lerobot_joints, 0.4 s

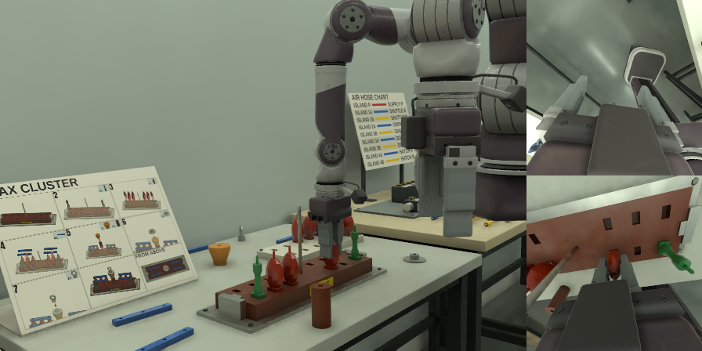R joints -5 19 52 107 1 2 46, 316 -165 902, 0 0 -100, -66 -75 0, 24. L joints 51 2 20 122 1 35 -52, 239 410 1093, 1 -1 -100, 0 -100 1, 94. Torso joints 802. Base. Camera 425 1041 1222, 3 -99 -12, -100 -3 -3
{"right_j1.pos": -5.2, "right_j2.pos": 19.0, "right_j3.pos": 51.8, "right_j4.pos": 107.4, "right_j5.pos": 0.8, "right_j6.pos": 1.5, "right_j7.pos": 45.8, "right_grip.pos": 25, "left_j1.pos": 51.3, "left_j2.pos": 2.3, "left_j3.pos": 20.1, "left_j4.pos": 122.2, "left_j5.pos": 1.0, "left_j6.pos": 35.5, "left_j7.pos": -52.2, "left_grip.pos": 100, "t1.pos": 801.6, "forward.pos": 0.0, "left.pos": 0.0, "turn_left.pos": 0.0}

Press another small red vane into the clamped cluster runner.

{"right_j1.pos": -5.1, "right_j2.pos": 19.2, "right_j3.pos": 52.9, "right_j4.pos": 106.1, "right_j5.pos": 3.7, "right_j6.pos": 2.1, "right_j7.pos": 42.8, "right_grip.pos": 41, "left_j1.pos": 51.2, "left_j2.pos": 2.2, "left_j3.pos": 20.1, "left_j4.pos": 122.2, "left_j5.pos": 1.0, "left_j6.pos": 35.6, "left_j7.pos": -52.0, "left_grip.pos": 100, "t1.pos": 801.2, "forward.pos": 0.0, "left.pos": 0.0, "turn_left.pos": 0.0}
